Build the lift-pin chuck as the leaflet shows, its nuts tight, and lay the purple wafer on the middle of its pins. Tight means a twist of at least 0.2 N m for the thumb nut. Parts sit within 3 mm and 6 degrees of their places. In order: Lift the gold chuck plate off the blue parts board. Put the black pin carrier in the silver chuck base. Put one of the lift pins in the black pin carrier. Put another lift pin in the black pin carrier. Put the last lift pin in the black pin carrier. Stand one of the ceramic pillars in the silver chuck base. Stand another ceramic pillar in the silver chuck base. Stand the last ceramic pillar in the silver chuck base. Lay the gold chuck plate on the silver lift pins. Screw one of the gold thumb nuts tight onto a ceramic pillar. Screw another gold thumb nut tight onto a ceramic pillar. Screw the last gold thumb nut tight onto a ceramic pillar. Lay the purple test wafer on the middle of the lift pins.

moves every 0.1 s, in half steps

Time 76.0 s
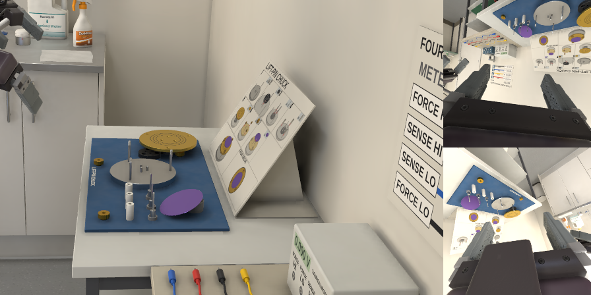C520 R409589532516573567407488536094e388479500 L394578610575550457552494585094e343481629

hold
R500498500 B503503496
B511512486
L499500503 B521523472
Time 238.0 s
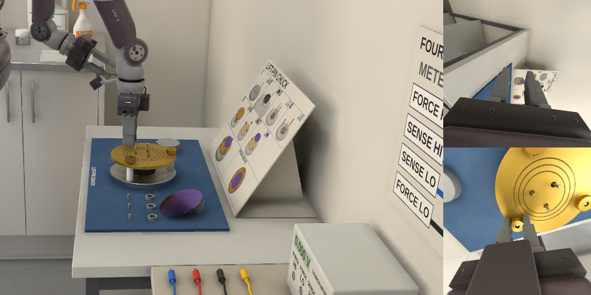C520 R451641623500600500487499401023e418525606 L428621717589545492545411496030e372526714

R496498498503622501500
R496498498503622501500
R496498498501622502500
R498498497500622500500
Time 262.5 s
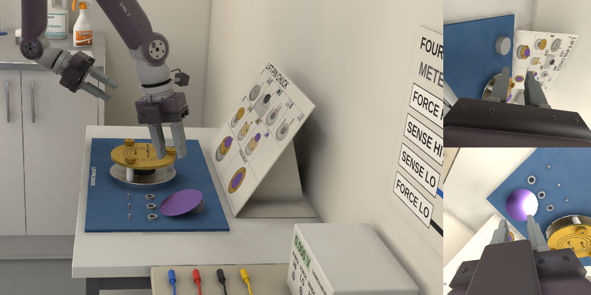C520 R485624563528596501408527529036e424518544 L437621661589545492545411496030e380526658

R649470487491434441500
R647458498490424439500
R637450508488416437500
R616448517486410437500
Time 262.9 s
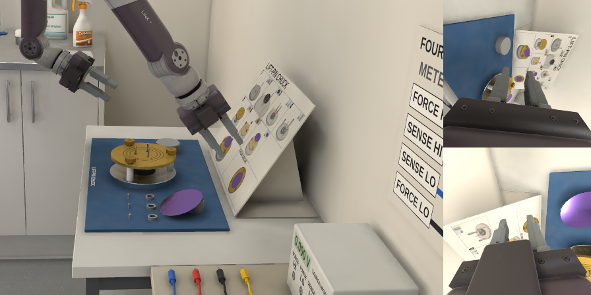C520 R515616563560577521427564476036e432522539 L437621661589545492545411496030e380526658

R585454524484404441500
R547464529482398446500
R506480523483396454500
R471500510481398462500
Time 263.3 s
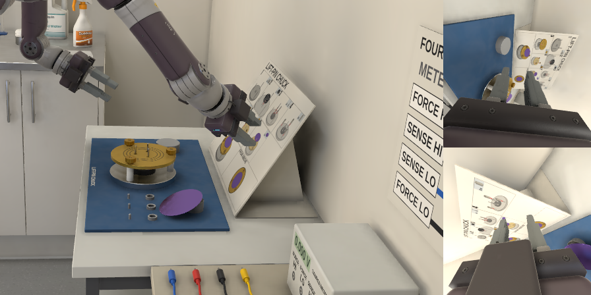C520 R523611569559561553480575437036e440528531 L437621661589545492545411496030e380526658

R444518493482400471500
R423532473482406481500
R411540455483414490500
R407540443486422497500
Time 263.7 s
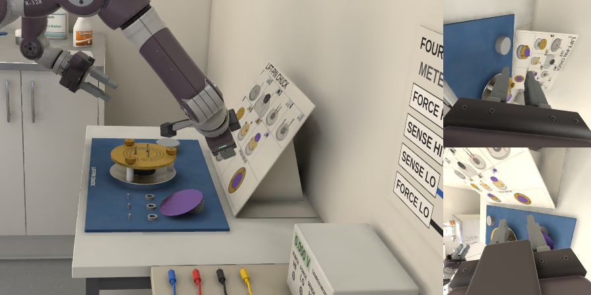C520 R509617564524563574537565433036e444535521 L437621661589545492545411496030e380526658

R410538436488432504500
R419532435487444506500
R433524442490456507500
R451516454493468507500
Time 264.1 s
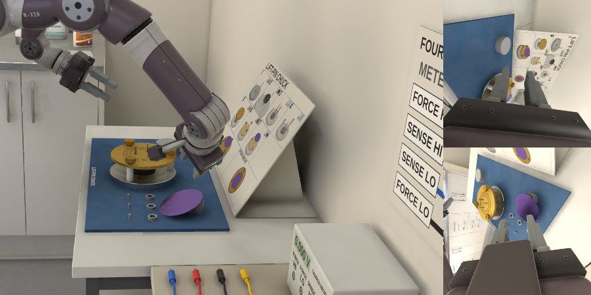C520 R492624550489569572561561450036e445539514 L437621661589545492545411496030e380526658

R468508471496480505500
R484502484497490502500
R494500495
hold
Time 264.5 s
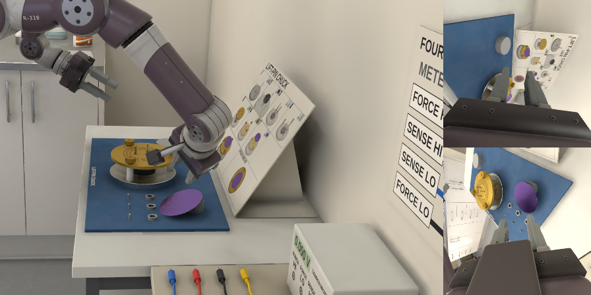C520 R489625548484570570564561453036e446541513 L437621661589545492545411496030e380526658

hold
R502522506501502502480
R506548513503504501500
R511574519503506501500
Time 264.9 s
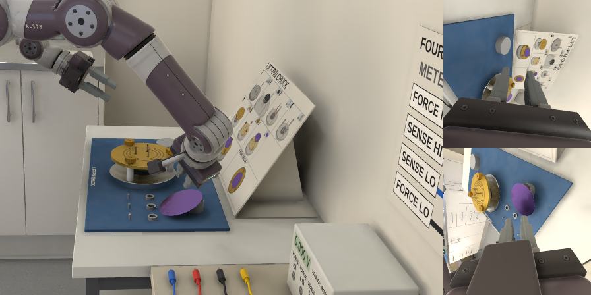C520 R490632549484569571562562453016e447546513 L437621661589545492545411496030e380526658

R515588521503506501500
R511580519502506499500
R507560514
R503530508
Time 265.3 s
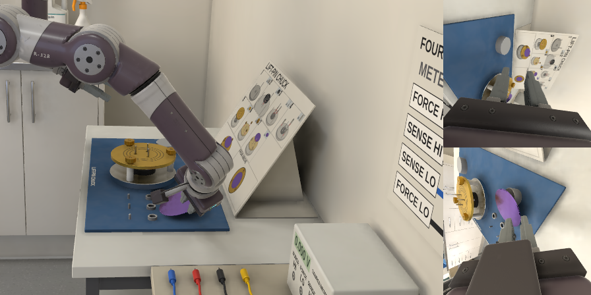C520 R493646553486568572561563452016e449561515 L437621661589545492545411496030e380526658

R499510503502502499500
hold
hold
R502502506
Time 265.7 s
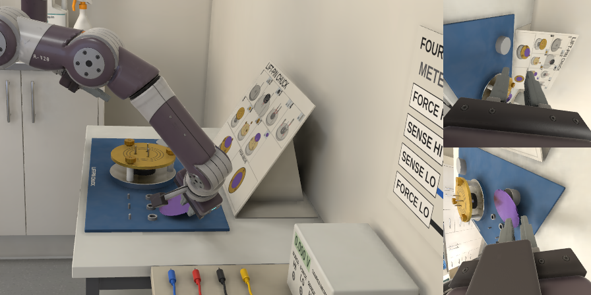C520 R493648553487568572561563452016e450563515 L437621661589545492545411496030e380526658

R503506515499500503500
R501510519
R496514519
R495514518
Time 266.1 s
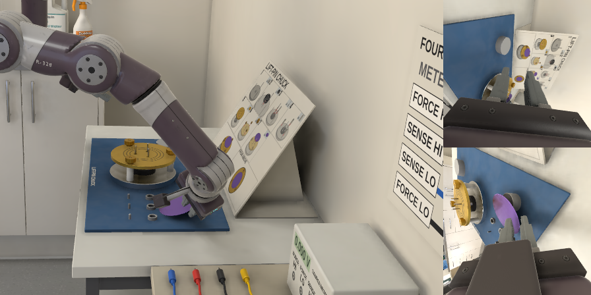C520 R493650558485568572560564452016e450566517 L437621661589545492545411496030e380526658

R493512515
R496506508
hold
hold
R499498498500502500497
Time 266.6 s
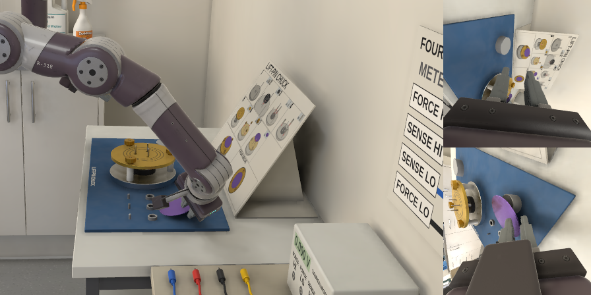C520 R493652559486568572560564452016e450567519 L437621661589545492545411496030e380526658

hold
R497498499499500498497
hold
R497498499500500500497
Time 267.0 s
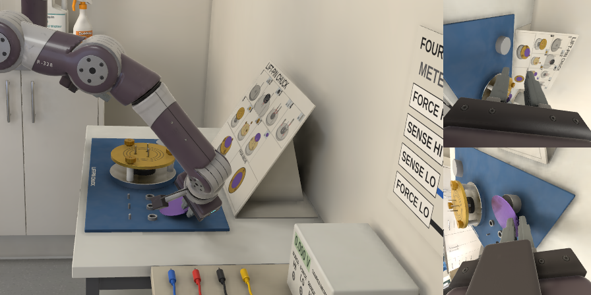C520 R493652559486568572560563451010e450566519 L437621661589545492545411496030e380526658

hold
R499500498500500500497
hold
R499498498502500499500
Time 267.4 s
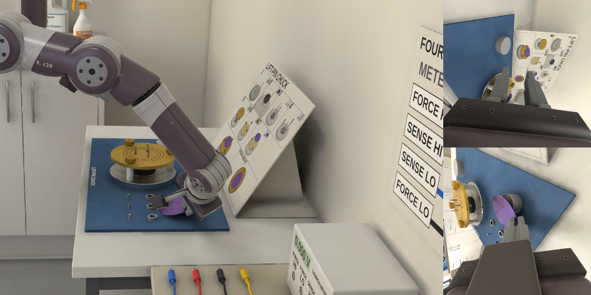C520 R493652559486568572559564451004e450567518 L437620661589545492545411496030e380526658

R499486498507498503500
R500474500513496508500
R500466500518496509507
R497464499522498511507
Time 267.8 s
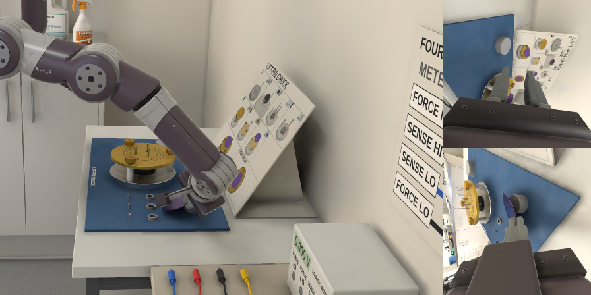C520 R493647559481561577557571459001e450570517 L437621661589545492545411496030e380526658

R497464499525506512507
R498462501525516512490
R495450503523520509500
R491436508519522506500
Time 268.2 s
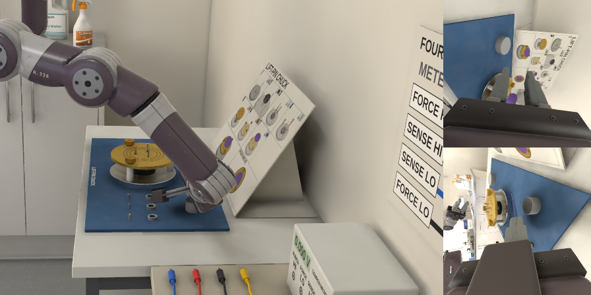C520 R493640560483547587549581466000e449569513 L437621661589545492545411496030e380526658

R481442525513528505500
R470458540509532506500
R461474546509534506500
R461486546509536506500
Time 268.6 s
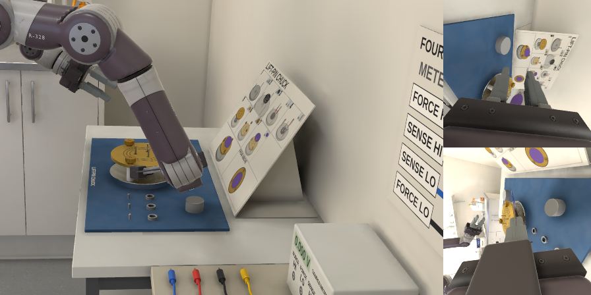C520 R488630567504537593536586464000e447551515 L437621661589545492545411496030e380526658

R461494546512536506500
R461496546512536506500
R460496544513536505500
R460496544515534504500
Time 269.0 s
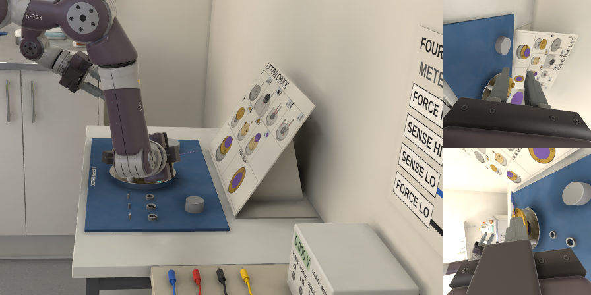C520 R481629576525532592524590462000e444546523 L437621661589545492545411496030e380526658

R462496543515534504500
R462496543516534506500
R461498542518534505500
R461498542519534504500
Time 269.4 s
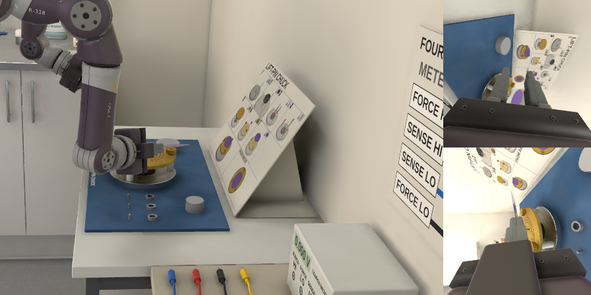C520 R471629586549522584510595469000e441548536 L437621661589545492545411496030e380526658

R461496542521534502500
R459496543521534502500
R459498543523534501500
R458498541523534501500
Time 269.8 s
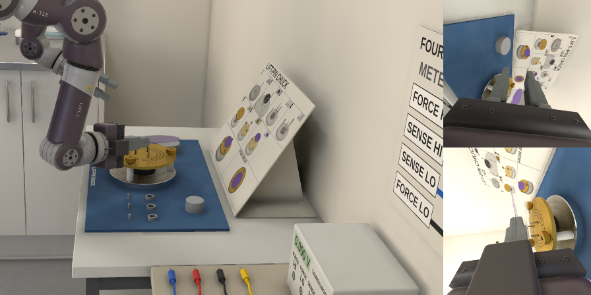C520 R463629595568513572502598481000e432554558 L437621661589545492545411496030e380526658

R458502541524532500500
R458506538523530499500
R466518531520524498500
R475528520516518499500
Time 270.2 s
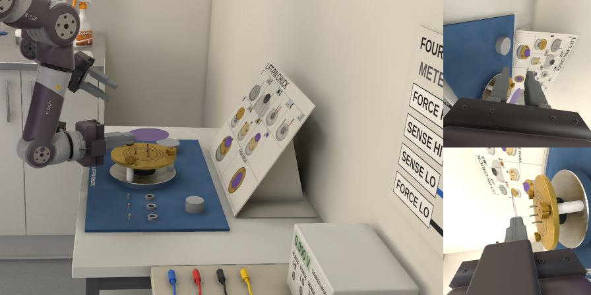C520 R456630603580504559500600495000e415562578 L437621661589545492545411496030e380526658

R487522509
hold
hold
hold
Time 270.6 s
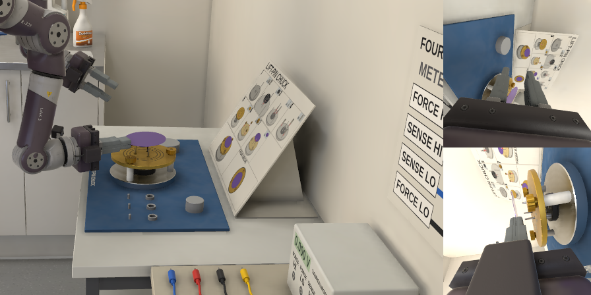C520 R454634605584500555500600500000e411567581 L437621661589545492545411496030e380526658

R499502498499500503500
R498506497499500506500
R497508495497500507500
R498510494497500507500
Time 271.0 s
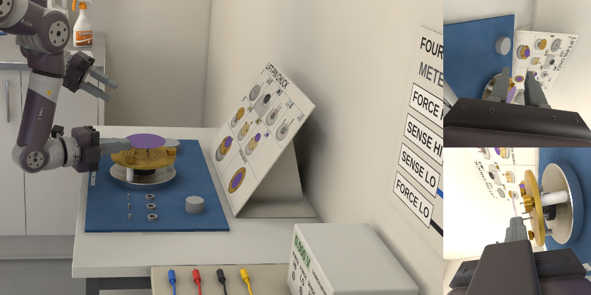C520 R454635604584503554497600499000e411566581 L437621661589545492545411496030e380526658

R498508494498500504500
R498506497
hold
R499502498
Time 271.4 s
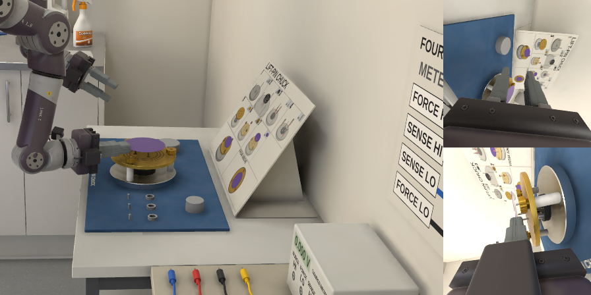C520 R454637604584506554495600498000e411566581 L437621661589545492545411496030e380526658

R499502498
hold
hold
hold
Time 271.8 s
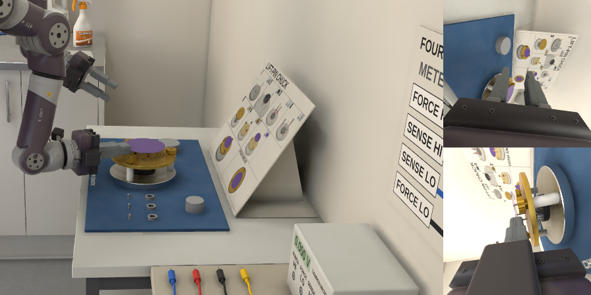C520 R454637604584506554495600498000e411567581 L437621661589545492545411496030e380526658

R498498497500500500510
R498498497500500500508
hold
hold
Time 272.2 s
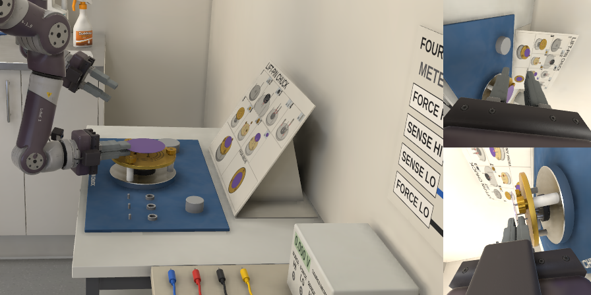C520 R454637604584506554495600497006e411567581 L437621661589545492545411496030e380526658

R490496492
R476496483
R469480480
R474456484
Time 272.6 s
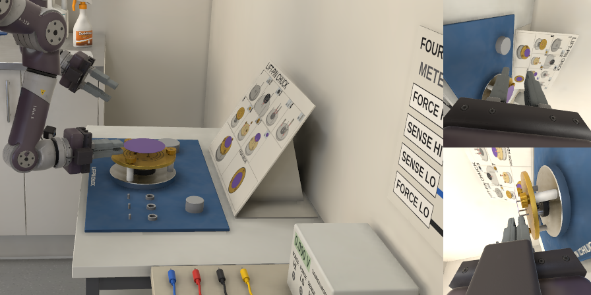C520 R449634601584506555495600497006e409566582 L437621661589545492545411496030e380526658

R490446478496498505500
R504454463487496516500
R512466450481492525524
R515474444479490529500
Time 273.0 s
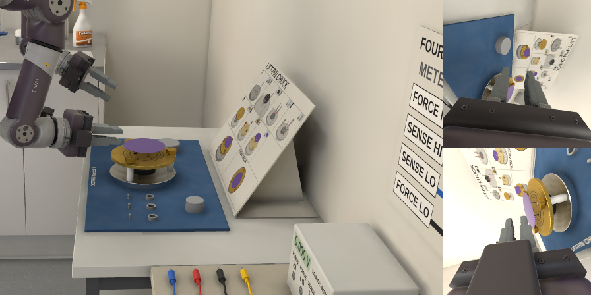C520 R450626593579523556481597487028e414550576 L437621661589545492545411496030e380526658

R513478445479492529500
R510482452481492525500
R507486464486494519500
R502492482492496510500e518470473 Le499500498
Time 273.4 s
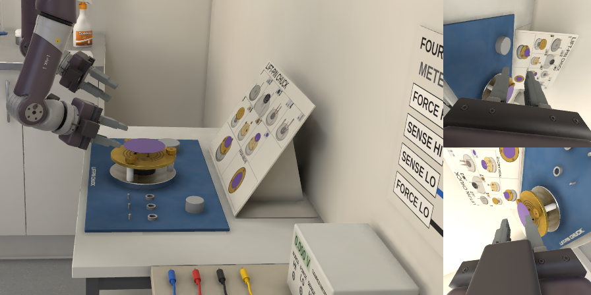C520 R452623585571542556467591474030e422533562 L437621661589545492545411496030e380526658

hold
hold
hold
hold
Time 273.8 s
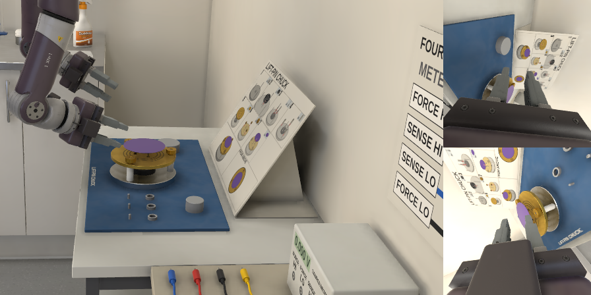C520 R452623585571543556467590473030e423532561 L437621661589545492545411496030e380526658

hold
hold
hold
hold
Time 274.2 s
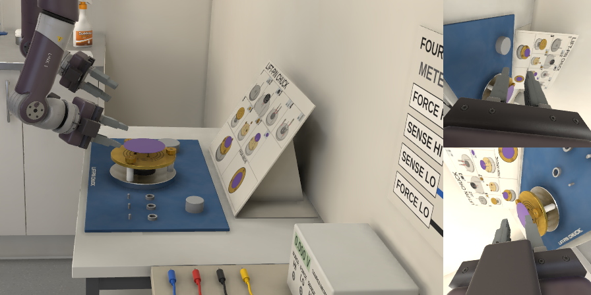C520 R452623585571543556467590473030e423532561 L437621661589545492545411496030e380526658

hold
hold
hold
hold
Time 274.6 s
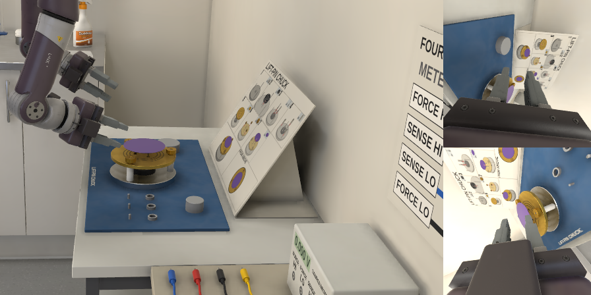C520 R452623585571543556467590473030e423532561 L437621661589545492545411496030e380526658

done
